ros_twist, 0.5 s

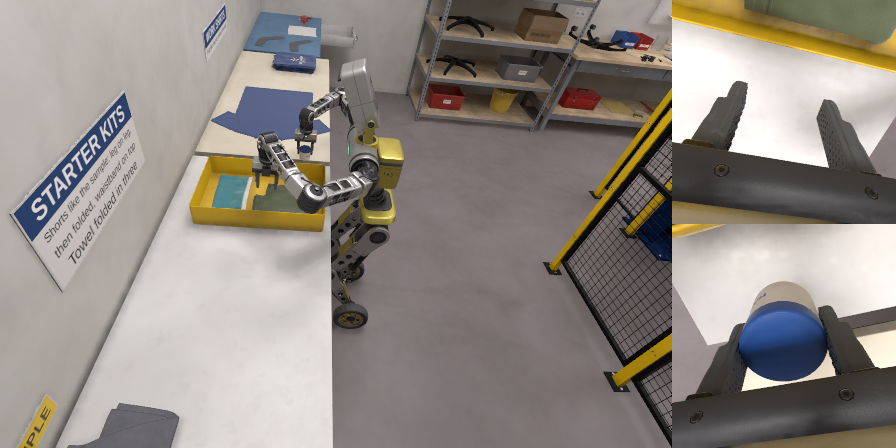R 309 -278 925, 0 0 -100, 100 0 0, 57. L 443 206 1063, 5 0 -100, -100 0 -5, 60. Base. Camera 267 1407 2010, -8 -72 -68, -99 0 11

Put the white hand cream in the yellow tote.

right_twist: {linear: {x: -0.011, y: 0.060, z: 0.094}, angular: {x: 0.00, y: 0.00, z: 0.00}}
right_gripper: {position: 0.051}
left_twist: {linear: {x: 0.000, y: 0.000, z: 0.000}, angular: {x: 0.00, y: 0.00, z: 0.00}}
left_gripper: {position: 0.060}
cmd_vel: {linear: {x: 0.000, y: 0.000}, angular: {z: 0.000}}
